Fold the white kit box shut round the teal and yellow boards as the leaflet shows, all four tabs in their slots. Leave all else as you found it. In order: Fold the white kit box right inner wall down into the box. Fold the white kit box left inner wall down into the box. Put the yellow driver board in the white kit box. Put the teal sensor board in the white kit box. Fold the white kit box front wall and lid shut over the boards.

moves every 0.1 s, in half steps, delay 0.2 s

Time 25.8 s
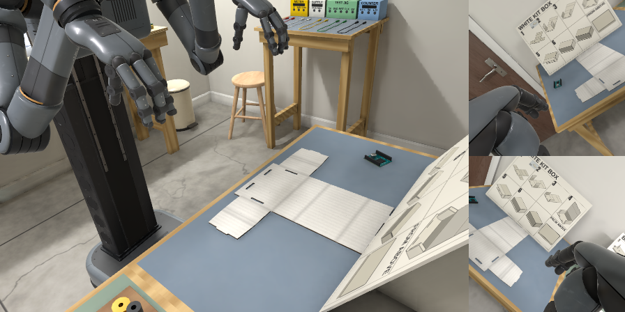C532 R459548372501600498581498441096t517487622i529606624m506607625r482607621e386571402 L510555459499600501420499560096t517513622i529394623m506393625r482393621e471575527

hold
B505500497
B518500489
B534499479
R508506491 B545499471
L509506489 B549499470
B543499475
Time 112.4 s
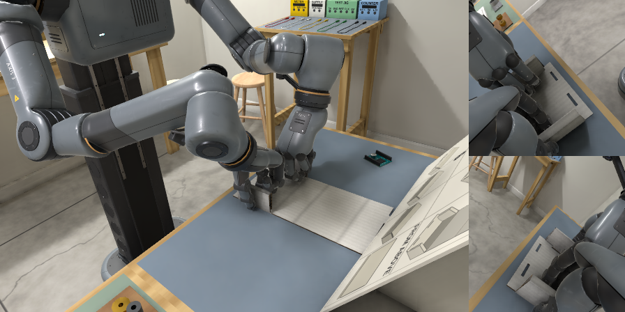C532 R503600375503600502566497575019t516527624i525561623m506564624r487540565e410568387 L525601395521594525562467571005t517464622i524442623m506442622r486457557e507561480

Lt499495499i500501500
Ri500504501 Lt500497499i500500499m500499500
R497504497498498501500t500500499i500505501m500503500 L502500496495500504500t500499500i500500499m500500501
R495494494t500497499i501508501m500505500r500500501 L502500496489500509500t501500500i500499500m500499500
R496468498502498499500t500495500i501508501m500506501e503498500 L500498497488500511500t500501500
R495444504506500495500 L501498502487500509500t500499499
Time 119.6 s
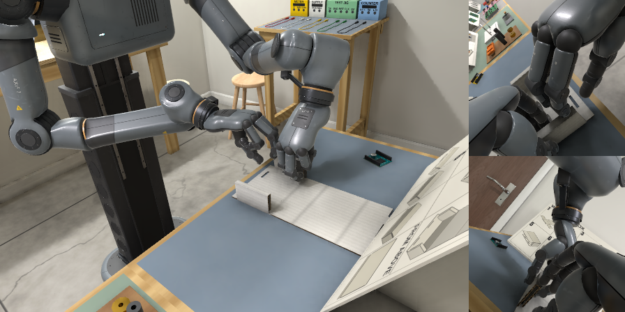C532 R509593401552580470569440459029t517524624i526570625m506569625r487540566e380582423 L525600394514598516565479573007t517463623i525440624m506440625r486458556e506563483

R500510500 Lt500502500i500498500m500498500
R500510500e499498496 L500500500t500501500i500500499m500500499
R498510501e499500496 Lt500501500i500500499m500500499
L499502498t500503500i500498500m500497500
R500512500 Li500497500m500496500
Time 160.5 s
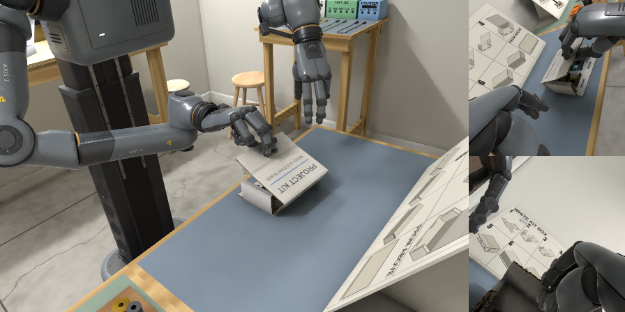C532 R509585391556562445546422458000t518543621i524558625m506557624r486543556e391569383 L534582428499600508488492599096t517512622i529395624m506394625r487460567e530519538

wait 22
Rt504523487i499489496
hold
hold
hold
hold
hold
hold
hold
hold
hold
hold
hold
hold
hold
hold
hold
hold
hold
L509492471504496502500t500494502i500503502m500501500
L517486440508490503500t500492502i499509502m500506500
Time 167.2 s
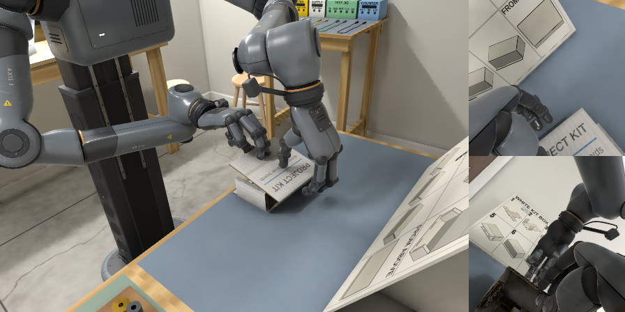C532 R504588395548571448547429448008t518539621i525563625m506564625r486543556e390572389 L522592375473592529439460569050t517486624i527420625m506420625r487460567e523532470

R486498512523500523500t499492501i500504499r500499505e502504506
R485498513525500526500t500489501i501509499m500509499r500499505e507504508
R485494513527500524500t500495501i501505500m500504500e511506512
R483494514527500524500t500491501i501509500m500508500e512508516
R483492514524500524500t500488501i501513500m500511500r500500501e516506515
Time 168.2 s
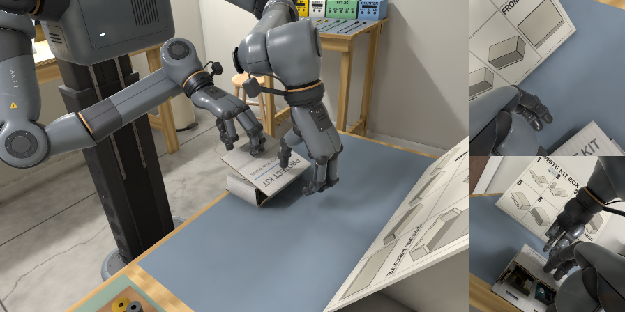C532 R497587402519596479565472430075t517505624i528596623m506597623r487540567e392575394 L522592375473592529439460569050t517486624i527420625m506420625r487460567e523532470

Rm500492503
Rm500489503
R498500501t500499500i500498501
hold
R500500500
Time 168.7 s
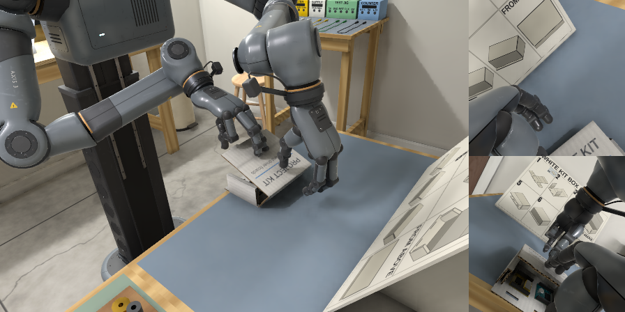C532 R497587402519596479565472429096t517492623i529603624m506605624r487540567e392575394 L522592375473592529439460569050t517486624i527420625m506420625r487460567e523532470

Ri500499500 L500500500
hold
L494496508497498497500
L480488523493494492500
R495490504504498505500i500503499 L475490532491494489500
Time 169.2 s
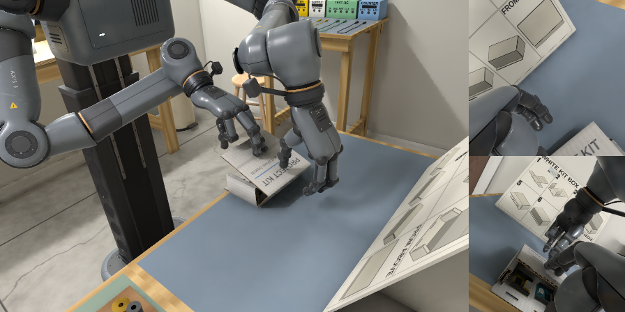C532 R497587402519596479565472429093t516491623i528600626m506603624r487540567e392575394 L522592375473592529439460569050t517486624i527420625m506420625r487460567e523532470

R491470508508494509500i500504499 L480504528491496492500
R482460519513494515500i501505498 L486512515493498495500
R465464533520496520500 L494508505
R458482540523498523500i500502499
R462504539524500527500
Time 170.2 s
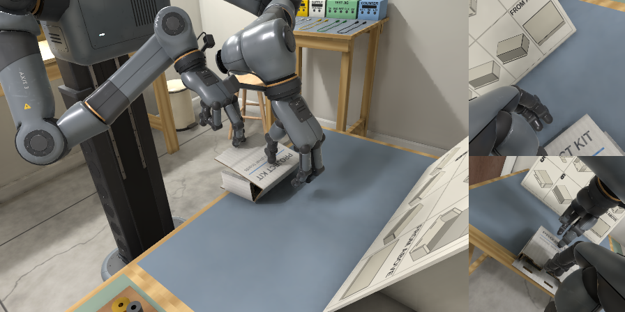C532 R487583411493600505570508430093t516491623i528598626m506602624r487540567e398577401 L517592381478595521434470569050t517486624i527420625m506420625r487460567e526535479

R523502480 L520498480
R529502472m500503501 L529500472
R533504468m500504501 L532498467e492484473
R533506468m500505501 L532498467
R532506470 L530500471
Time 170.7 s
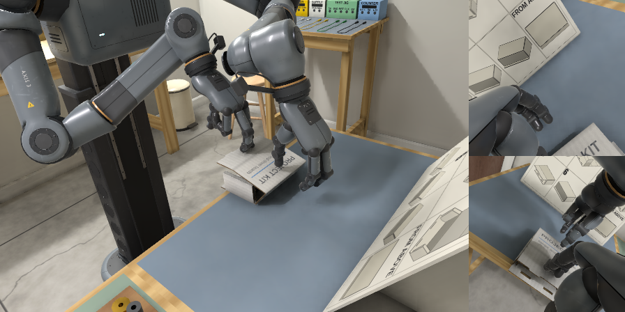C532 R492583407491599507570511430091t516491623i528598626m506599624r487540567e402576400 L521592377478595521434469569050t517486624i527420625m506420625r487460567e525534475

R526506475m500504500 L524502476
R517506480 L517500483
R512506487i501505498m500505499 L509500489
Ri501506498 L503500495
Rm500505499
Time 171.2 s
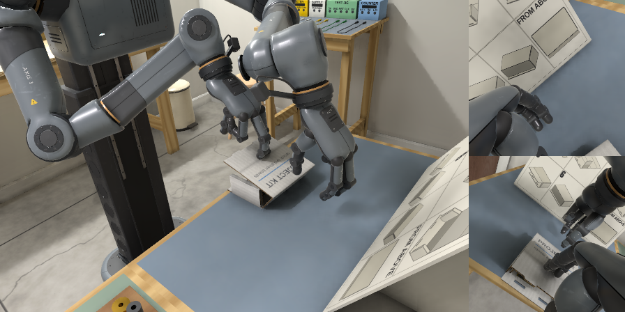C532 R499583400491599507570511430092t516491623i528598626m506601625r487540567e407574397 L528591369478595521434469569050t517486624i527420625m506420625r487460567e522531468

Ri501506497m500505499
Rm500505500
Ri501505497 L494500508501500502500
R500504497i501505497 L480498523503500503500
Ri501505497 L468498533505500503500
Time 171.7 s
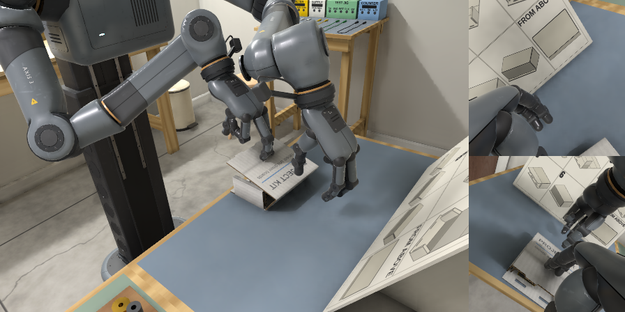C532 R500583400491599507570511430094t516491623i529601625m506603624r487540567e407574397 L528591369478595521434470569050t517486624i527420625m506420625r487460567e522531468

Ri500503498 L469500535507500505500
Ri500501500m500503500 L474504528505500506500
Rm500502500 L482508519
Ri500501500 L488510511503500503500
L493512504
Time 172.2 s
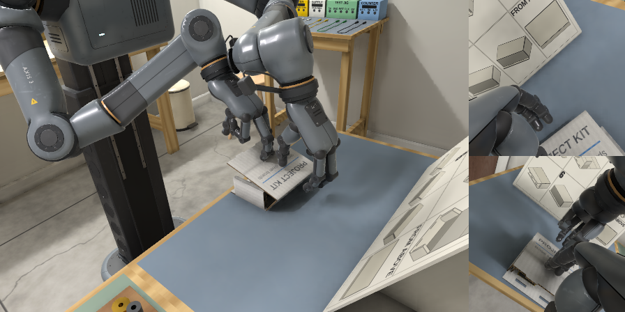C532 R500583400491599507570511430095t516491623i529602625m506604625r487540567e407574397 L521591377475594525435465567050t517486624i527420625m506420625r487460567e524533474

R496500501497500497500i500499500m500501500 L497510500
R489492509488500489500
R479488518480500480500m500499500 Lt501500500
R467492529476500476500m500498500
R467504526480500477500 Lt501499500
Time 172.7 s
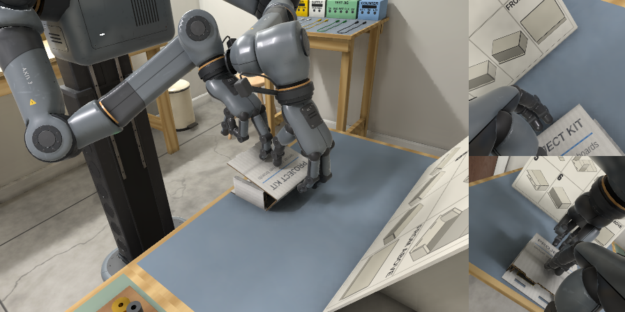C532 R499583400495600503571506430094t517491623i528599626m506605625r487540567e405574397 L520592378473593526435463567051t516487624i527420625m506420625r487460567e524534474

R480516517487500485500 Lt501499500
R492524507493500492500
R498524501496500495500e483498493 L500508500
R500522500497500497500
R500520500i501505498 Lt501498500
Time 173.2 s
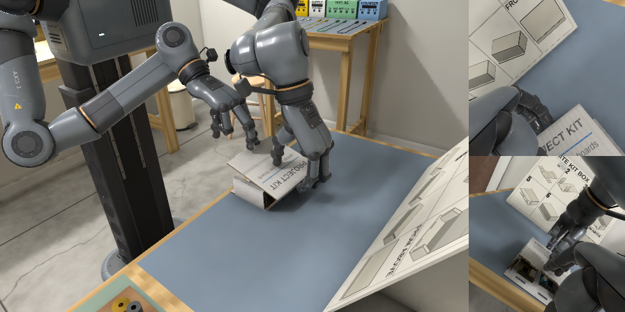C532 R494584405511599488570483430092t517491623i528598626m506603625r487540567e393576397 L519592378473593526436463567051t516487623i527420625m506420625r487460567e524534474

R500522500500500500500i501506498
R500524500i501507498
R500524500498500501500m500499500
R502524499i501506497 Lt501498501
R502522499i500501500
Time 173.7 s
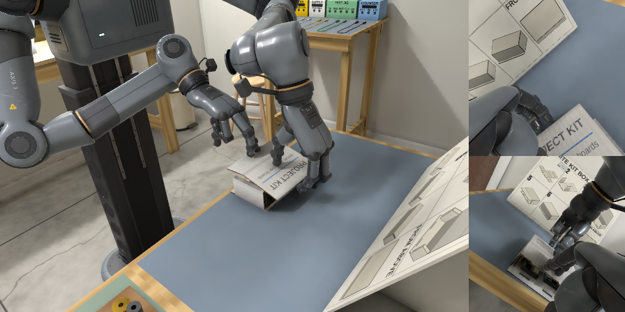C532 R493589405514598485569480431094t516491623i528600626m506604624r487540567e390576396 L520593378474593526436463567051t517487623i527420625m506420625r487460567e524534474

Ri500498500m500497501
Ri500499500 Lt502497500
Rm500495501
Rm500495502
R502506496m500494502 L500508497
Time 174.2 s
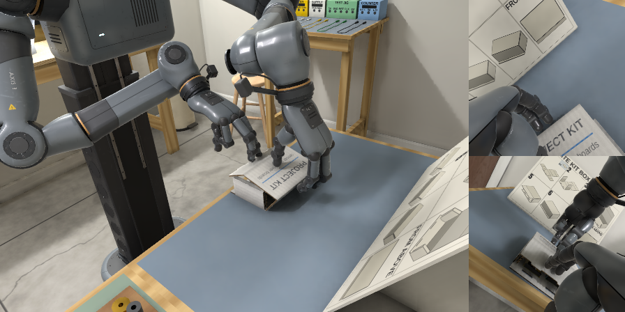C532 R493591405514598484569479431096t517491623i529602624m506605624r487540567e389576396 L520592378473593526436463567051t517487624i527420625m506420625r487460567e524534474

R503504495 L503506492
R509504489 L509502486e499490490
R517506483 L515500484
R523508477 L523498480t500498500
R526508475m500501500 L527500476t499501500
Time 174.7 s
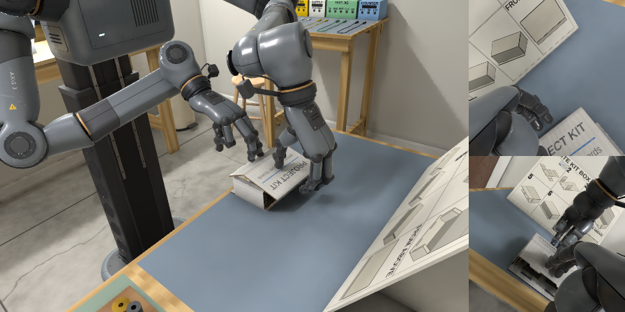C532 R495591404514598484569479431093t517491623i529602624m506599625r487540567e390576396 L521593376474593526436463567049t518485624i527420625m506420625r487460567e524533473

R527508473 L529502475
R526508472m500502500e516492488 L524502473t499502500
R523508475m500503500e515492487 L521502476
R517508480 L518502481
R512506487m500503501 L512500489
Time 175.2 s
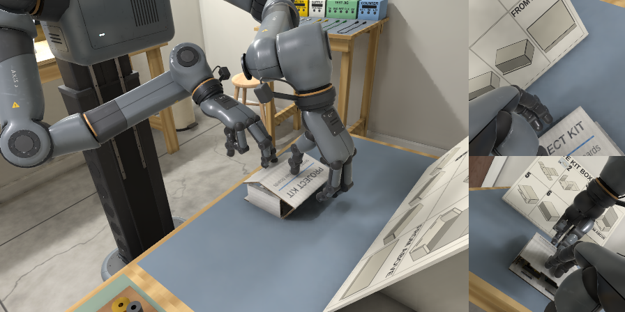C532 R501591398514598484569479431093t516491623i529602624m506600625r487540567e394575394 L527593370474593526436463567050t517486624i527420625m506420625r487460567e521531467

Rm500503501
hold
hold
R500508497m500502500 L498502501501498502500
R499510496503498503500 L497502503503498503500
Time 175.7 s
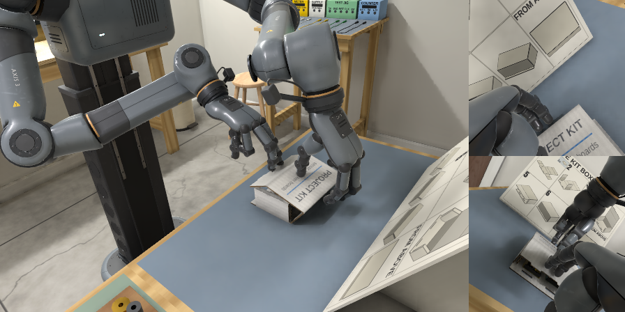C532 R503591396514598484569479431094t516491623i529602624m506602625r487540567e396574393 L529592368474593526435463567050t517487624i527420625m506420625r487460567e520530464

R496512495 L495502504504498505500
R496514495503498503500m500502500 L495500504504498505500
R493516495 L494500502504498505500
R492518497 L494500502507500505500
R493518498m500500501 L493502504507500505500m500503500
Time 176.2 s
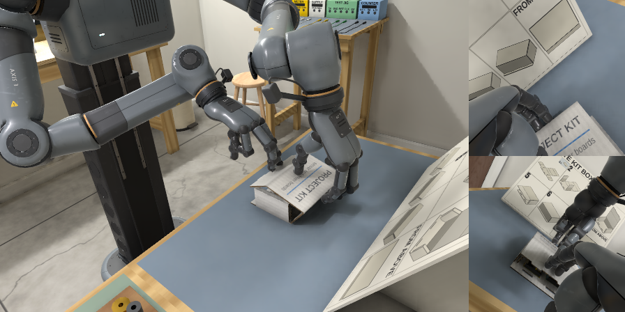C532 R503592396515598484570478432095t516491623i529602624m506603624r487540567e395574392 L528592370470592527435460565052t517487624i527418625m506418625r487460567e519530464

R495520497m500498501 L494502505505500506500i500504500
R496522498m500497502 L492502507505500506500i500505500
R496524498 L490504506505502506500i499506500m500506499
R496526498m500496502 L488504505505502506500i499507500m500507499
R496528498m500496502 L488504505507500508500i499508499m500507499
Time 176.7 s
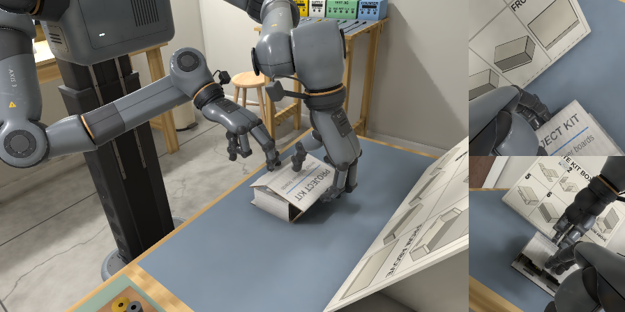C532 R502592397516597483570477433096t517491623i529602624m506605623r487540567e393574393 L527591371467589531437455563055t517487624i527416625m506416625r487460567e519529463

R496528495m500496502 L491502505505500506500i499508499m500507499
R496524495 L493504504505500506500m500506499
R499522493m500499500 L494504502i499507500
R501516492m500501499
Rm500502499 Lm500503500
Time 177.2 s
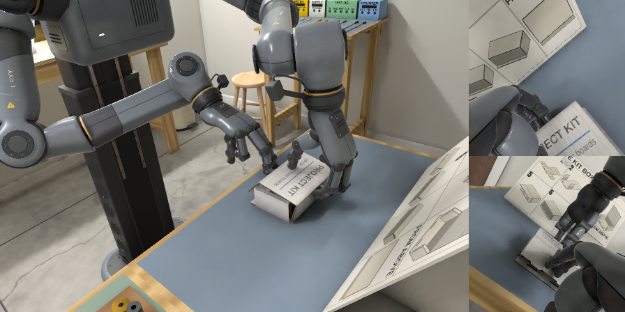C532 R501595397516597484571477433093t517491623i529602625m506601626r487540567e392575393 L525591372463586534439450561050t517487624i527421624m506421624r487460567e518529462

R499510493504502505500i500501500 Li500503500
Lm500501501
R500508494 Li500502500
Ri500502499 Li500501500m500500501
R502510493i500503499 L496504501500500500500
R502510490501500504500 L494504502499500498500i500501500m500499500
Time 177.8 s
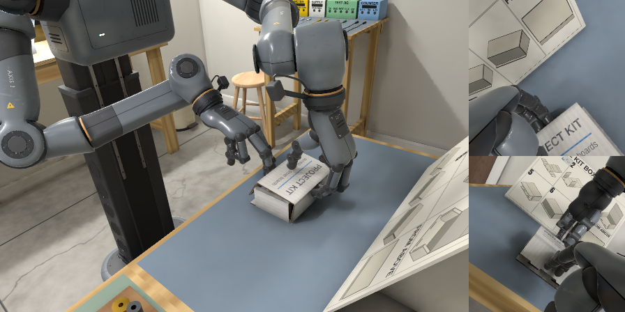C532 R501596397515598485571479433093t516491623i528600625m506602625r487540567e392575393 L525591372463586534439450561048t517487624i526422625m506422625r487460567e518529462

R502510490501498504500i500504499 L493504504497500497500i500501500
R504510489i500504499 L494504505497498497500i500501500
R505510490503500503500i500505499 L494506505499498498500i500501500
R506508489 L495508504499500498500i500501500
R508508491i501506498m500502500 L494508505497500497500m500501499
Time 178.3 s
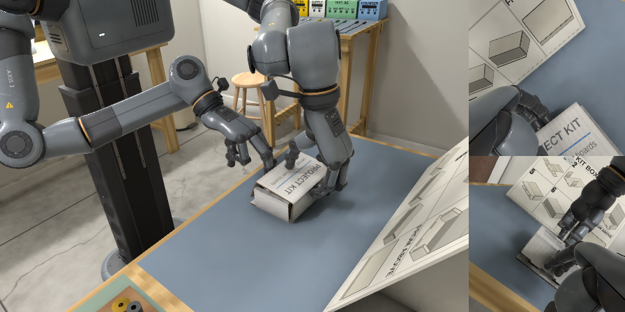C532 R501596396515598485572479434093t516491623i528600625m506602625r487540567e391574393 L524591373465588532437452562050t517487624i527420625m506420625r487460567e519530464

R509508489i501507498 L494508505m500502499
Ri501508497 L494508505500500500500
Ri501509497m500505499 Li500505500m500504500
R506506492i501509497m500506499 L495510504500500497500m500505500
R506508492i501509497m500507499 L495512504498500494500i499506500
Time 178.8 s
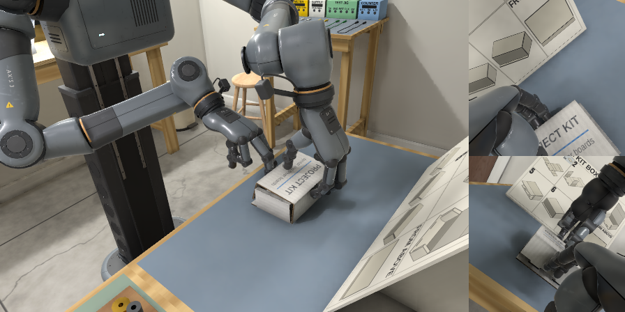C532 R502597396515598485572479434091t516491623i528599626m506599625r487540567e392574393 L524592373467590529435456562053t517487624i527417625m506417624r487460567e521531466

L495514507495500494500i499507500m500506500
R505508493m500507499 L494514508493500492500m500506500
Rm500507499 L492514507493502492500i499507500m500506500
R505506493m500508499 L492514507495502494500t500497500i500503500m500503500r500500499
R505504493 L492516507495500494500t500492499r500500497
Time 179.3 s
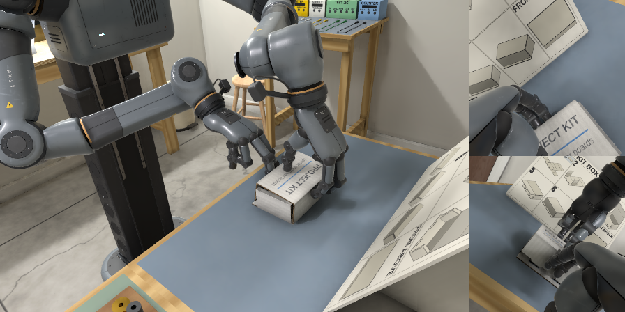C532 R502597396515598485572479433094t516491623i529603624m506600625r487540567e392574393 L524592373473593524433464564053t517487624i527418625m506418625r487460567e522533470

R505502493m500509498 L491516505495500494500t500490499i500504500m500504499
Rm500509498 Lt500491499m500504499r500500497e504502510
Ri500503499m500510498 Lr500500497
Ri500502499 Lt501493499r500500497
Ri500501500 Li500505500r500500497
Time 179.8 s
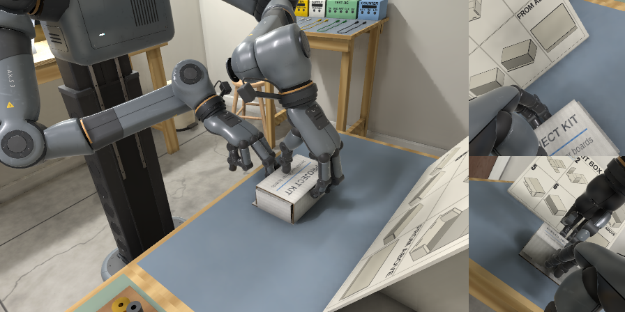C532 R502599396514598486572480433095t516491623i529605624m506600625r487540567e392574393 L524593374479596519431472567053t517486624i527417625m506417625r487460564e524534473

Ri500499500m500510498 Lr500500497
R506504492496500495500 L495514504
R505508493491502489500i500498500m500511497 L497512503504502502500r500499497
R505512493489502488500i500499501 L497512503507502505500
R505512493491502489500m500512497 L497510503505502506500
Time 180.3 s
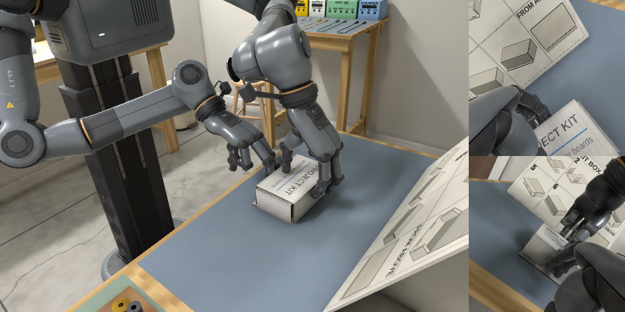C532 R502599396515598485571479433094t516491623i529604624m506600625r487540567e391574393 L524593374478596519431471566053t517486623i527417625m506417624r487460560e524533473

R505510493493500492500 Lr500499499
R506506492 Lt500497500m500504500
R508504491500500500500 L494510502t500499500i500504499
Lm500503500r500500501
R509504492500500500500 Lt500501500i500504500
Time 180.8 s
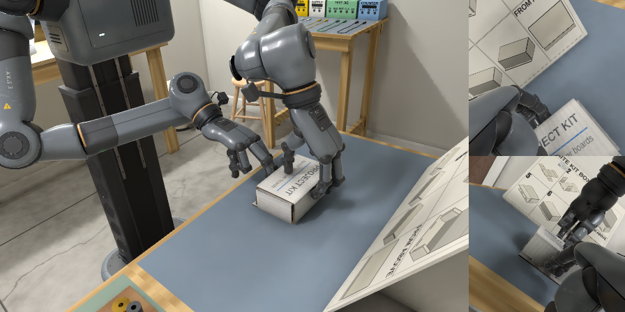C532 R502601395523595477569468435094t516491623i529602625m506602625r487540567e388575394 L524593374476595521432468567049t518482623i527416625m506417624r487458557e523533472

R511504491 Lr500500502
R508504491 L493512504500500500500t499502500i500504500m500503500r500501503
R506504492 L493514504497500497500m500504500
R505504493 L493514504497502497500t500499501i499506500m500505500
R505506493m500511498 L493516504497502497500t500498501i499507500m500506500r500499499
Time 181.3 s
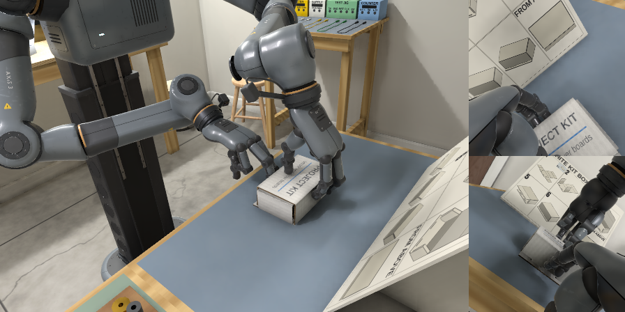C532 R503602395525594476568466435094t516491623i529602625m506602625r487540567e388575394 L524593373477595521432469566050t517482623i527415625m506415624r487458559e523533472

Rm500510498 Lt500497500r500499498
Lr500499497
hold
Rm500508498 Lt500498500
hold
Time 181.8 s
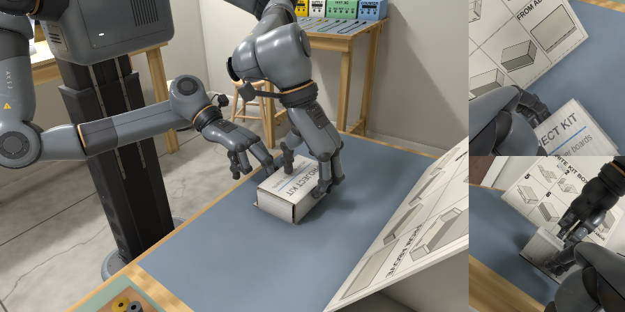C532 R502602395525594476568465435095t516491623i529602625m506604625r487540567e388575394 L524592373479596519432472567050t517481623i527415625m506415625r487458558e524533473

R503504495m500507498 L495518504500500497500
R502504496 L495518504499500496500
R499502498e502496493 L495520504497502497500
R498502501m500505499 L494520505497502497500
R498500501503500503500m500503500 L495520504498500494500
R497500503m500501500 L495520504498500494500
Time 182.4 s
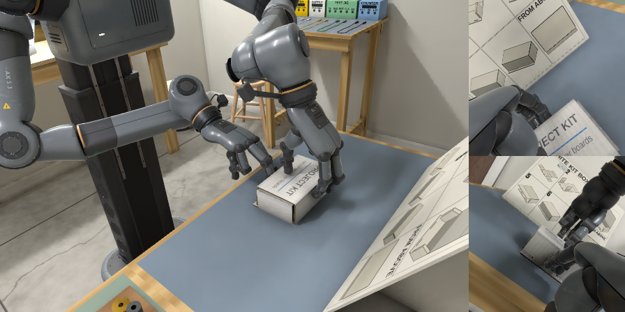C532 R502602396524594476568466435096t517491623i529602625m506607623r487540567e388575394 L524592373480596517431474568050t517483623i527416625m506416625r487458558e524533473

R495498504503500503500m500499500 L495522504t500497501i500504500
R494498505m500495501 L497524505497502497500r500500501
Rm500494501 Lt501498500m500503499
L495524507499500496500
Lt500499500i500502500r500501501
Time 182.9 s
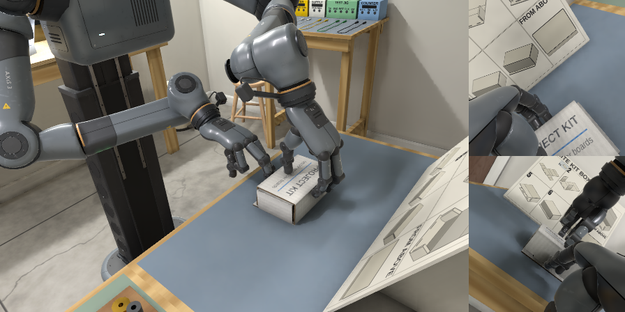C532 R500602397523595478568468434096t517492623i529602625m506606624r487540567e387575394 L524592373482597516431476568050t517484623i527418625m506418625r487458558e524534474

Lm500502500r500501502
hold
hold
R505504496499500498500
R506506492497498497500
R509506489496498495500 L497522505504500502500
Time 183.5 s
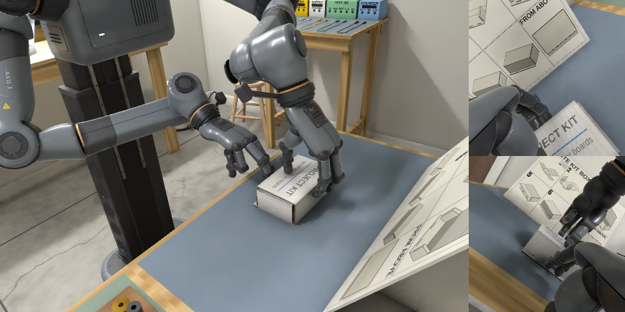C532 R500602397523595477568468434095t517492623i529602625m506603624r487540567e387575394 L524592373482597516431476568050t516484623i527417625m506418625r487459560e524534474

R512506489496500495500 L497518503508500506500
R510502494 L500514500508500506500t501497501i500503500m500503500
R508502493499500498500 L500510500509502508500
R508502493500500500500 L502506499509502511500r500500501
Ri500504499 L500502500509500511500t500499500m500502500
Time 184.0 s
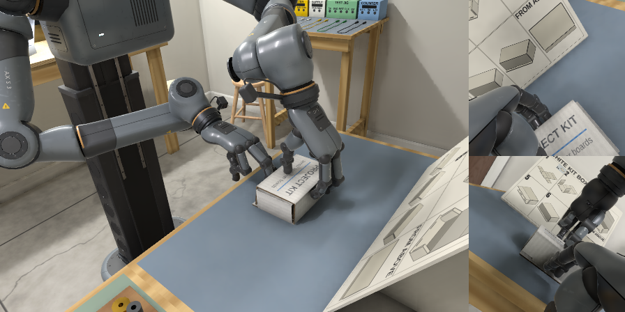C532 R502603395526593475567464436092t517492623i528600626m506600625r487540567e388575394 L524593373478595521432469567050t516484623i527417625m506418625r487459560e523533472

R506502495m500504499 L500502503507500508500t500501500r500500502
Ri501505498 Lt500505500r500501505
Rm500505499 Lt500504500m500504500r500501505
Ri501506498m500506500 Li499505500
Li499506500
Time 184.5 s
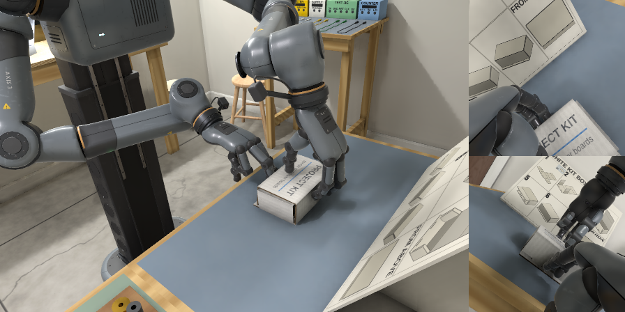C532 R503603395526593474567463436092t516491623i528599626m506600625r487540567e388575394 L524592373472593525434462565052t517484624i527416625m506417625r487460564e522532469

Ri501507497 Li499507500m500505499
Rm500506499 Lm500506499
Rt500499500i501508497m500507499 L494504502i499508499
R503504495497500497500 Li499509499m500506499
R502508496492500491500i501509496m500508498 Lm500507499
R500510497489500488500t501499500i501509496m500509498 L491504502500500500500i499509499
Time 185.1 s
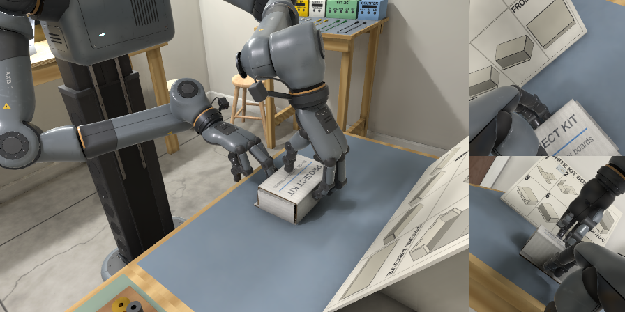C532 R503603395526593474567463436093t516491623i528600625m506601625r487540567e388575394 L524592373472593525434463565053t517486624i527417625m506418625r487460566e522532469

R500510497489500488500t501498500i501510496m500510498 L490506504497500497500
R500510497489500488500 L491508505496500495500
R502510496488500489500i501510495m500508498 L494508508496500495500
R503506495493500492500t500499500 Li499507500
R505502493497500497500 L494506505500502500500
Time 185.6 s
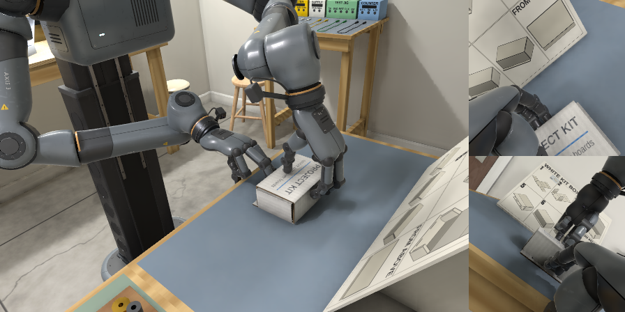C532 R502605395536587466563451440096t517489623i529603624m506605625r487540567e385575395 L524593373475594523433466566050t517486624i527420624m506420624r487460566e523533470

R506500492499500498500
R506500492i501509495
R508500491i501510495
R508500491500502500500i501510495m500506499 Lm500505500
R508502491i501511495 Li499508500m500505500
